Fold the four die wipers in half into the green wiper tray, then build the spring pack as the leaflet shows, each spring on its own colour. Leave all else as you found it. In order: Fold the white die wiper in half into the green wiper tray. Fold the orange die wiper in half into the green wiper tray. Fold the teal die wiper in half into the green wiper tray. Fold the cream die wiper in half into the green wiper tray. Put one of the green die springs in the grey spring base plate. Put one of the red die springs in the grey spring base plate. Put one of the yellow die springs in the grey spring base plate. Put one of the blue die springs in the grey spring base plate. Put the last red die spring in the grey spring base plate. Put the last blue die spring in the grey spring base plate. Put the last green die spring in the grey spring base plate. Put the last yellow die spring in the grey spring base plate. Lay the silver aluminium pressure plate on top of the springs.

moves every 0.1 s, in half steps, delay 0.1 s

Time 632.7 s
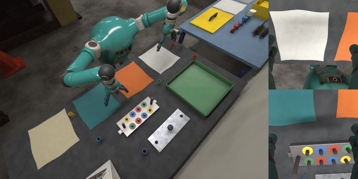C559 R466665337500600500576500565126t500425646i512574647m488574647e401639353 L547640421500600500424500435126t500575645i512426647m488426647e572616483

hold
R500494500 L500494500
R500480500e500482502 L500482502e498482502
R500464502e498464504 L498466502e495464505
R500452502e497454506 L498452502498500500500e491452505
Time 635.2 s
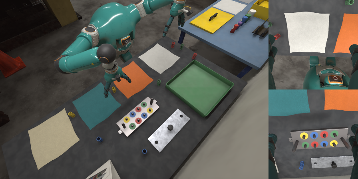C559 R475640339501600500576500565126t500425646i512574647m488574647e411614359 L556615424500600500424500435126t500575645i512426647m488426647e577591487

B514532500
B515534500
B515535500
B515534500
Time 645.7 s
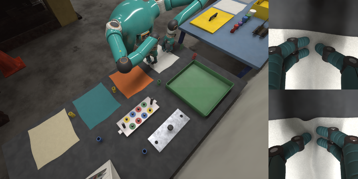C559 R526692430498600503432496574009t500487644i512514646m488514646e481633370 L561692463498600503568504427005t500510643i512488645m488488645e619603500

Rt500503499i500498499m500497499 Lt500491497i500508498m500508498
Rt500507497i500495498m500494498 Li500506498m500506498
Rm500495498 Lt500510505i500494503m500494503
Rt500510496i500492497m500491497 Lt500510505i500495503m500495503
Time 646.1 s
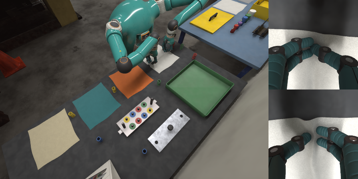C559 R526692431498600503432496574002t500492642i512511644m488512645e481633370 L561692463498600503568504427000t500504642i512493644m488493644e619603499

Rt500513494i500489496m500488495
Rt500518490i500485494m500483493 Lt500501501m500499501
Rt500517490i500485494m500484493 Lt500494498i500504499m500505499
Rt500516491i500486494m500485493 Lt500488494i500509496m500509496
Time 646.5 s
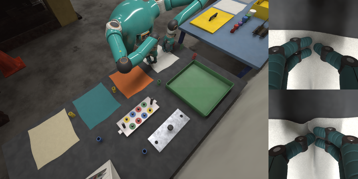C559 R526692431498600503432496574000t500496641i512507644m488508644e481633370 L561692463498600503568504427002t500509644i512490645m488490646e619603500

Rt500515492i500487495m500486494 Lt500488494i500510496m500510496
Rt500518489i500484493m500483492 Lt500484491i500514494m500514494
Rt500519488i500483492 Lt500505505i500497503m500498503
Rt500520488m500482491 Lt500504505i500498503m500499503
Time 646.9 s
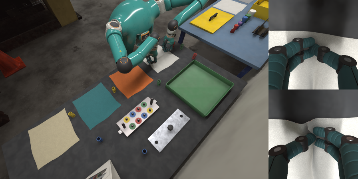C559 R526692431498600503432496574000t500496641i512507644m488508644e481633370 L561692463498600503568504427000t500501641i512496643m488496644e619603499

Lt500503504i500500503m500500502
Lt500499502i500502501m500502501
Lt500498501i500503501m500504501
Li500504500
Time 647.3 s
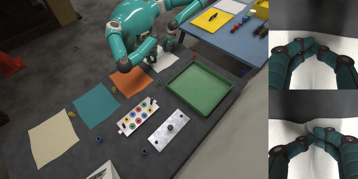C559 R526692431498600503432496574000t500496641i512507644m488508644e481633370 L561692463498600503568503427000t500503645i512495647m488496647e619603500

Lt500499500i500503500m500503500
Lt500487493i500510495m500511494
Lt500477486i500518490m500519489
Lt500471480i500522486m500524485
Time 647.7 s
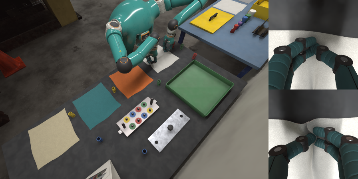C559 R526692431498600503432496574000t500496641i512507644m488508644e481633370 L561692463498600503568504427000t500501644i512498646m488497647e619603500

Li500521487
Lm500523487
Lt500478484i500518489
Lm500519489
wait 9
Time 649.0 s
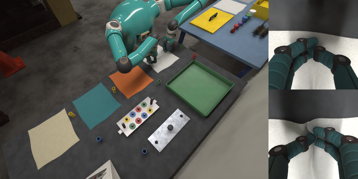C559 R526692431498600503432496574000t500496641i512507644m488508644e481633370 L561692463498600503568504427000t500496642i512500644m488501645e619603500

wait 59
L496496498t500479485i500518490
L495490495t500487491i500512494m500512493
L493490493t500507500i500495500m500495500e493488493
L495496493t500510503i500494502m500493502e493490491
Lt500518503i500485502m500485502
